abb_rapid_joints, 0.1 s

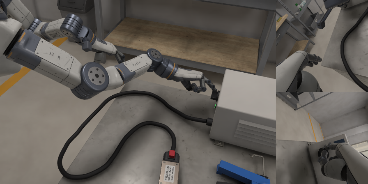R joints 46 17 -54 54 -18 -59 52, 631 -245 58, 21 -53 -82, 95 -9 30, 0, tips 32 78 94, 27 111 121, 5 40 64, -10 38 59, -22 38 54. L joints 22 13 -55 117 -5 -97 56, 383 1 90, 0 0 -100, -100 0 0, 96, tips 15 12 123, 21 -106 124, 4 -106 125, -13 -107 122, -28 -104 102. Torso joints 629. Camera 141 -817 693, 31 70 -64, 91 -41 0
T_ROB_R: MoveAbsJ [45.8,17.1,-53.8,54.2,-17.6,-59.0,51.5], vmax, fine, tool0;
T_ROB_R: g_MoveTo 0.0;
T_ROB_R: Set_thumb [32.5,77.7,94.2];
T_ROB_R: Set_index [27.3,111.0,121.0];
T_ROB_R: Set_middle [5.3,40.5,64.3];
T_ROB_R: Set_ring [-9.9,37.7,58.6];
T_ROB_R: Set_little [-22.2,37.7,54.4];
T_ROB_L: MoveAbsJ [22.0,13.4,-55.2,116.6,-4.9,-97.2,55.5], vmax, fine, tool0;
T_ROB_L: g_MoveTo 96.0;
T_ROB_L: Set_thumb [15.1,12.0,123.1];
T_ROB_L: Set_index [21.1,-105.6,124.2];
T_ROB_L: Set_middle [4.0,-106.2,125.3];
T_ROB_L: Set_ring [-12.6,-106.9,121.5];
T_ROB_L: Set_little [-28.2,-104.4,102.2];
Set_torso [628.8];

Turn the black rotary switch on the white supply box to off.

T_ROB_R: MoveAbsJ [45.9,15.7,-54.1,50.5,-18.3,-57.0,52.7], vmax, fine, tool0;
T_ROB_R: Set_thumb [32.9,77.6,94.7];
T_ROB_R: Set_index [29.1,109.8,121.4];
T_ROB_R: Set_middle [5.3,40.5,64.2];
T_ROB_R: Set_ring [-10.0,37.6,58.4];
T_ROB_R: Set_little [-22.0,37.8,54.4];
T_ROB_L: MoveAbsJ [22.1,13.3,-55.2,116.4,-4.8,-97.1,55.5], vmax, fine, tool0;
